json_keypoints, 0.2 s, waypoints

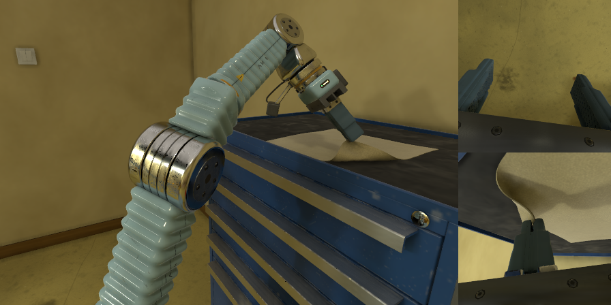R 41 -663 1009, -49 -45 -75, 83 -51 -24, 2. L 425 202 935, 0 0 -100, 0 100 0, 94. Camera -294 -200 1126, 83 -48 -29, -50 -87 0
{"right": {"points": [100.0, -609.0, 1099.1, 31.9, -657.0, 1012.1, 49.7, -668.0, 1006.9]}, "left": {"points": [424.8, 202.2, 1054.6, 424.6, 259.3, 934.6, 424.6, 145.3, 934.5]}}

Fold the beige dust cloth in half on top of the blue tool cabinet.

{"right": {"points": [138.6, -625.4, 1098.9, 68.9, -675.7, 1014.4, 87.7, -685.4, 1007.6]}, "left": {"points": [424.8, 202.3, 1054.6, 424.7, 259.3, 934.6, 424.7, 145.3, 934.6]}}
